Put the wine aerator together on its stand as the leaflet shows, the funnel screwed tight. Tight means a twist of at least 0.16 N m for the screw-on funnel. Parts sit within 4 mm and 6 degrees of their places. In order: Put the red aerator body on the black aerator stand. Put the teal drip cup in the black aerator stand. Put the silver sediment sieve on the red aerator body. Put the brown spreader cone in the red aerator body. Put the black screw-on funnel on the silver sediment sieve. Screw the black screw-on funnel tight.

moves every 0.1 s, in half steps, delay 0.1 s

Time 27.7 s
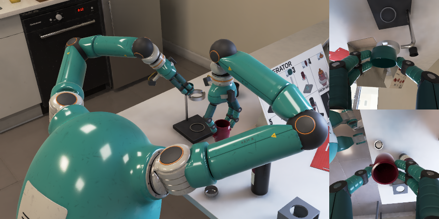C532 R533675501500600500584500555038t500472645i512527647m488528646e574641445 L509686581560577520468500595043t500530645i512469647m488470647e410655606

L470538473500488500500
L475556480501488502500
L487562488499488503500e512518504
L497562497498484501500
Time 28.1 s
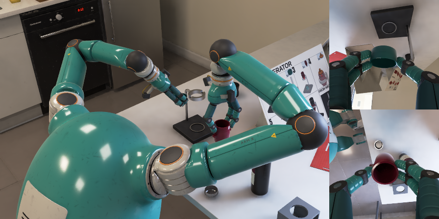C532 R533675501500600500584500555038t500472645i512527647m488528646e575641445 L502697575557578526459500591043t500530645i512469647m488470646e411658607

L505562502500482500500
L510562504500484500500
L515560509500486500500
L516556513500490500500
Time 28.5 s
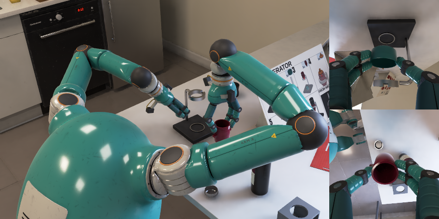C532 R533675501500600500584500555038t500472645i512527647m488528646e574641445 L504709576554578532449500586043t500530645i512469647m488470646e416664608

L521552515500492500500e522564500
L527550519500492500500e521582498
L531550522500494500500e519584493
L534548525500494500500e517580489
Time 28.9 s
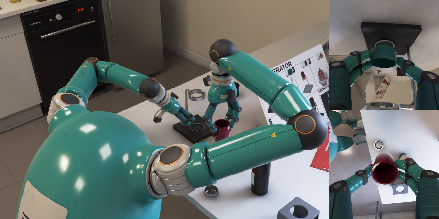C532 R533675501500600500584500555038t500472645i512527647m488528646e574641445 L510722581552578535443500582043t500530645i512469647m488470646e422682607

L531538524502494499500e516568487
L525528520502496499500e513552488
L519518514
L512510508500498500500
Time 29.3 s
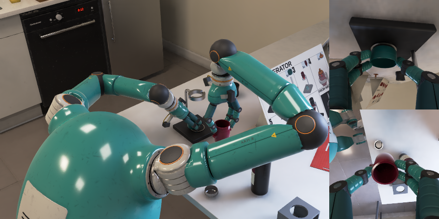C532 R533675501500600500584500555038t500472645i512527647m488528646e574641445 L515729585550578537441500581043t500530645i512469647m488470646e424692605

L505504502
hold
L500500500
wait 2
L501500502
L503500501
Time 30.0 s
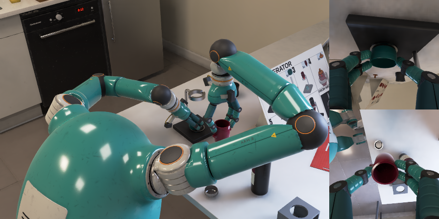C532 R533675501500600500584500555038t500472645i512527647m488528646e574641445 L516730586550578537440500580043t500530645i512469647m488470646e425693605

L505502502
L506504504498500501500
L507506506
L507504506498500501500
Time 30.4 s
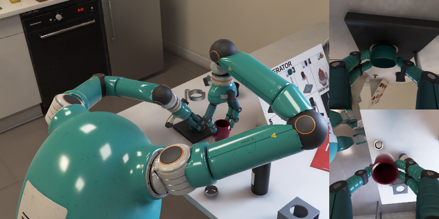C532 R533675501500600500584500555038t500472645i512527647m488528646e574641445 L518730586550578537440500580043t500530645i512469647m488470646e426694605

L506504504498500501500
L504502500498500501500
hold
hold
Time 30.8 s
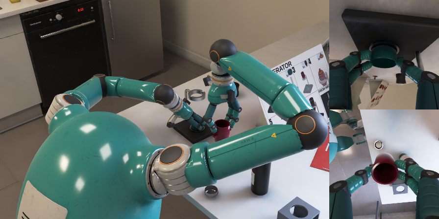C532 R533675501500600500584500555038t500472645i512527647m488528646e574641445 L519731587550579536440501580043t500530645i512469647m488470646e426694604

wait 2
L498502501
L498504501
L499506498
L499506498
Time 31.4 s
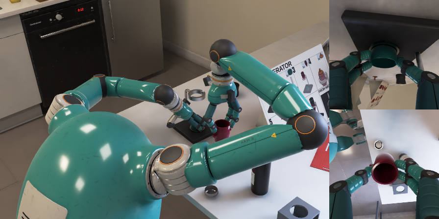C532 R533675501500600500584500555038t500472645i512527647m488528646e574641445 L519732587549579536440501580043t500530645i512469647m488470646e426694604

L500504500
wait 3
Lt500495499i500504499m500503499
Lt500501500i500501500m500501500
Lt500502500i500498500m500499500
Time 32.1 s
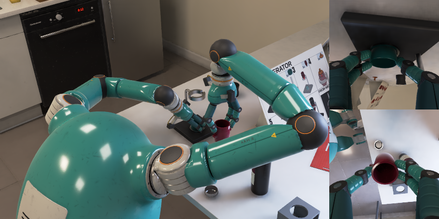C532 R533675501500600500584500555038t500472645i512527647m488528646e574641445 L519732587549579536440501580043t500530645i512469647m488470646e426695604

Li500498500m500498500
hold
Lt500502500i500498500m500497500
Lt500505500i500496500m500496500
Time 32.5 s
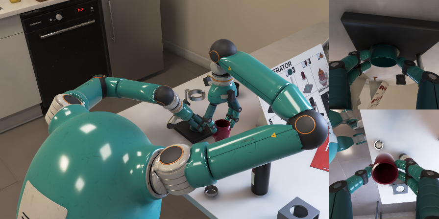C532 R533675501500600500584500555038t500472645i512527647m488528646e574641445 L519732587549579536440501580047t500532646i512468647m488468647e426695604

Li500497500m500497500
hold
hold
hold
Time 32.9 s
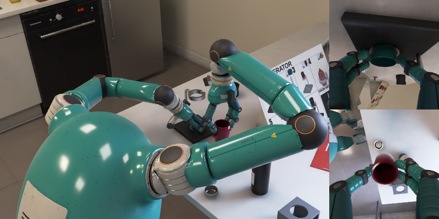C532 R533675501500600500584500555038t500472645i512527647m488528646e574641445 L519732587549579536440501580055t500537646i512465647m488465646e426695604

hold
L497498497
Ri500485495 L491494493
L481486486
L473478481i500499500m500499500
L464466474502506499500
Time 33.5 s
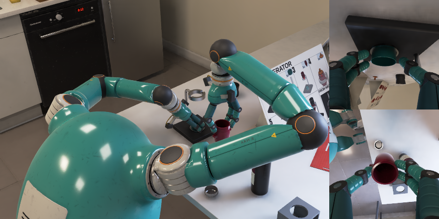C532 R533675501500600500584500555038t500472645i512527646m488528646e574641445 L516731585550579536440501580055t500537646i512465647m488465646e425694605

L459456469502514499500t500501500
L458448470502518499500i500499500m500499500e470462512
L461444473502518499500
L467446481501518502500
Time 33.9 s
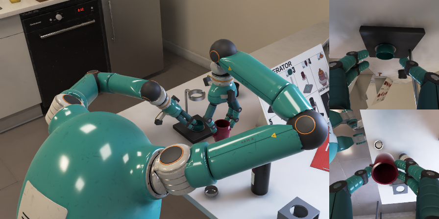C532 R533675501500600500584500555038t500472645i512527646m488528646e574641445 L508722579553578533447500585056t500537646i512464647m488464646e420689607

L468450491499518507500t500499500i500501500m500501500
R500500506 L465454503498518512500
R499498513 L457458515499518518500
R495496526 L450460526497516520500t500496500i500503500m500503500e444446499
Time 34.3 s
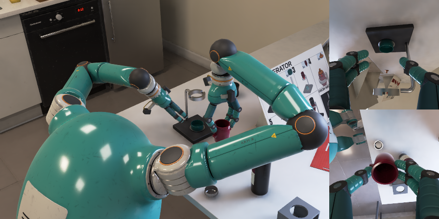C532 R533675502500600500584500555038t500472645i512527646m488528646e575641445 L500710577554581525459498591056t500537646i512464647m488464646e412680608

R494496539 L445462535496516521500t500498500i500502500m500502500
R494494554 L441464541496516521500t500496500i500503500m500503500
R493494563 L439466542497516519500t500499500i500501500m500501500
R491492568502502499500e488490561 L444468542497516519500
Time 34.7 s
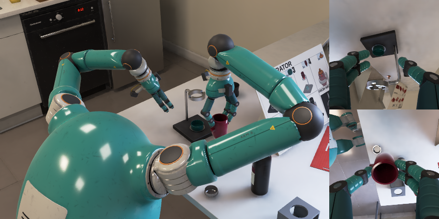C532 R532674512500600499584501555038t500472645i512527646m488528646e574640458 L486701585542589516473495596050t500534646i512466647m488466646e395668606

R491494568e482478552 L448474542497516520500i500501500m500501500
R493494568 L453476543496516523500
R493492569 L456478541494514524500t500499500
R491498568e477488555 L458484541494512524500i500501500m500501500
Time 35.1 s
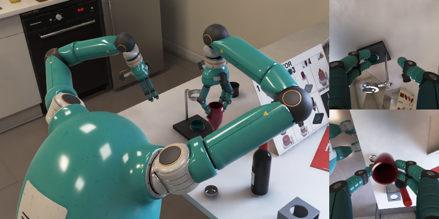C532 R530672525500600500584500554038t500472645i512527646m488528646e571637467 L476696593531594510485494599049t500534646i512467647m488467647e389664604

R487496570502502499500e471474546 L460482540495512526500
R486494568 L459484538495512526500t500496499i500503499m500503499
R488496567 L463486536494512524500t500499500i500502500m500502500e506486500
R491502568502500499500 L470490532496510521500t500497500i500503500m500502500e506482498
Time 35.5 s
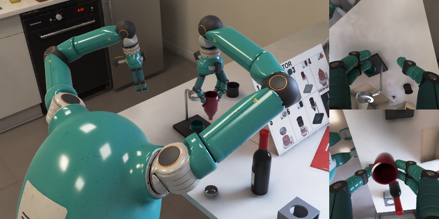C532 R527672542500600500585500553038t500472645i512527646m488528646e564634482 L465692602512599503496497600045t500531645i512469646m488469646e389661604

R490502571 L477492524498508516500t500501500i500500501m500500501e503478497
R488504572e463510558 L484498515498506512500
R487502574 L490500508499504507500i500499500e501490497
R487504574e451514561 L495502504
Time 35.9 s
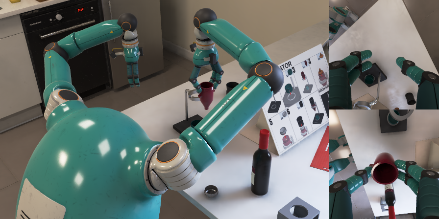C532 R525672556500600501585499553038t500472645i512527646m488528646e558632491 L461690607502600500502500600045t500531645i512469647m488469647e390659604

R482488574 Le493484494
R487510570
R486490568
R489502563 L499502498
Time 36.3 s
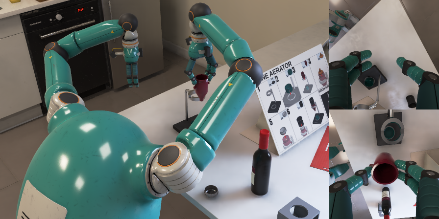C532 R522672572500600501585500553038t500472645i512527646m488528646e547635505 L460690607500600500503500600046t500532645i512469647m488469647e390657604

R489504558
R490520551
R493538542
R498546522
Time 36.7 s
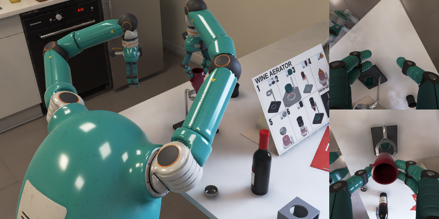C532 R520674585500600500585500553038t500472645i512527646m488528646e535637515 L460690607500600500503500600046t500532645i512469647m488469647e390657604

R500542506
R500530500
R500518500 L500500500
R500508500
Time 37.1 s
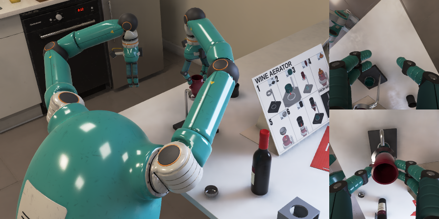C532 R520683588501600501585499553038t500472645i512527646m488528646e535641516 L460690607500600500503500600046t500532645i512469647m488469647e390657604

hold
hold
R499500498
R499502498
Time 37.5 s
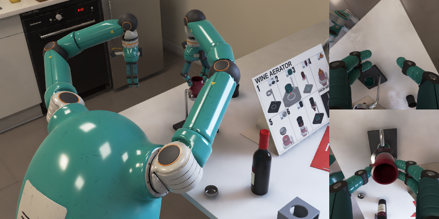C532 R520684588501600501585499553038t500472645i512527646m488528646e536642516 L460690607500600500503500600046t500532645i512469647m488469647e390657604

R497504499498502501500
R497508499
R497512499
R500514500
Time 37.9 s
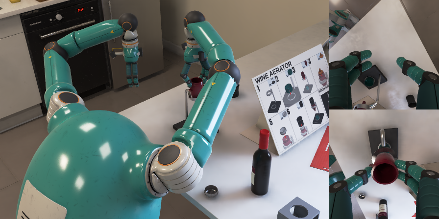C532 R519685587500600500585500553038t500472645i512527646m488528646e536642516 L460690607500600500503500600046t500532645i512469647m488469647e390657604

R500514500
R500516500
R500514500
R498510501
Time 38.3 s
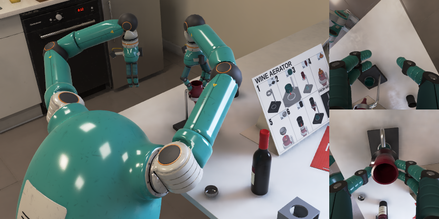C532 R519689587500600500585500553038t500472645i512527646m488528646e537644516 L460690607500600500503500600046t500532645i512469647m488469647e390657604

R498506501
R500504500
R500502500
hold
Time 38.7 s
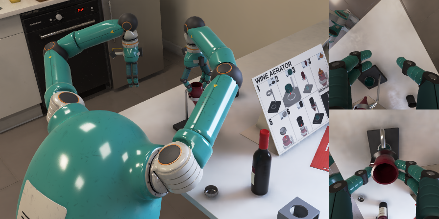C532 R519690588500600500585500553038t500472645i512527646m488528646e538645516 L460690607500600500503500600046t500532645i512469647m488469647e390657604

Ri500486497
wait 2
R500500500
R500502500
R500504500500502500500
R502506499
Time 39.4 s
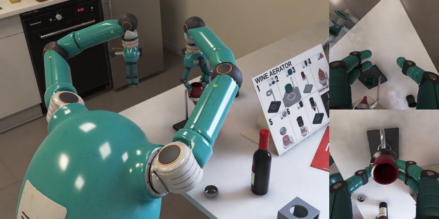C532 R519690588500600500585500553038t500472645i512527647m488528646e538645516 L460690607500600500503500600046t500532645i512469647m488469647e390657604

R501506497
R500506500
R500506500
R500506500
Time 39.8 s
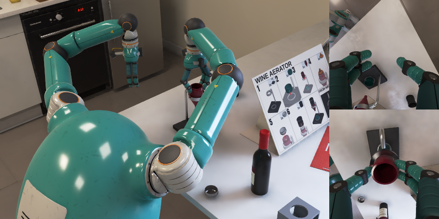C532 R519691588500600500585500552038t500472645i512527647m488528646e538646516 L460690607500600500503500600046t500532645i512469647m488469647e390657604

hold
R500502500
R502502499
hold
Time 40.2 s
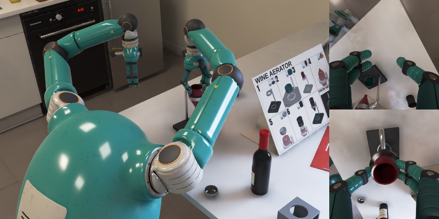C532 R519692588500600500585500552038t500472645i512527647m488528646e538646516 L460690607500600500503500600046t500532645i512469647m488469647e390657604

hold
R500502500
R500504500t500515496i500489497m500488497
Rt500505499i500496499m500496499
Rt500499500i500501500m500501500
Rt500498500i500502500m500502500
Rt500497500i500503500m500503500
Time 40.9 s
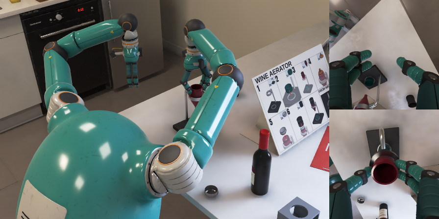C532 R519692588500600500585500552041t500470645i512528647m488529646e538646516 L460690607500600500503500600046t500532645i512469647m488469647e390657604

Rt500496500i500504500m500504500
Rt500492500i500508500m500507500
Rt500494500m500505500
hold
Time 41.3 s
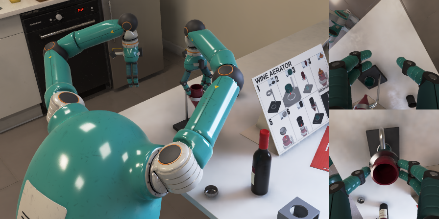C532 R519693588500600500586500552052t500464645i512534647m488535646e539646516 L460690607500600500503500600046t500532645i512469647m488469647e390657604

hold
Rm500501500
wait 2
R500496500
R500492500t500499500i500501500m500501500
R500484500
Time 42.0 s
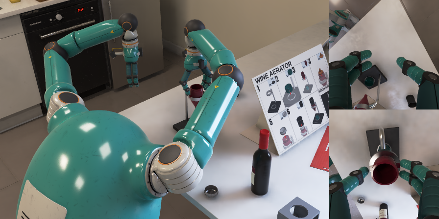C532 R519692588500600500586500552057t500462645i512537647m488537646e538646516 L460690607500600500503500600046t500532645i512469647m488469647e390657604

R500478500t500498500m500502500
R500470500i500501500
R497466499
R497468499i500501500
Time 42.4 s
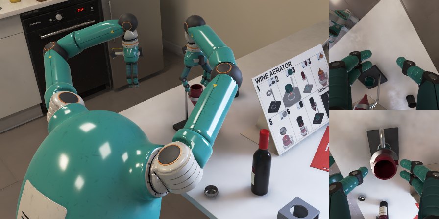C532 R519688588500600500585500552059t500461645i512538647m488538646e537644516 L460690607500600500503500600046t500532645i512469647m488469647e390657604

R500474500i500501500
R500480500
R500488500
hold
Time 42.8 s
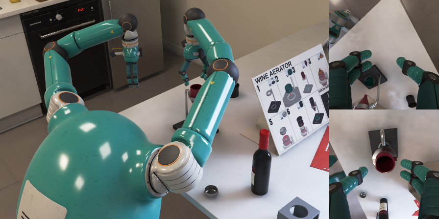C532 R519682587500600500585500552060t500461645i512538646m488538646e535641517 L460690607500600500503500600046t500532645i512469647m488469647e390657604

hold
hold
B500501498
B499506493
B497512485
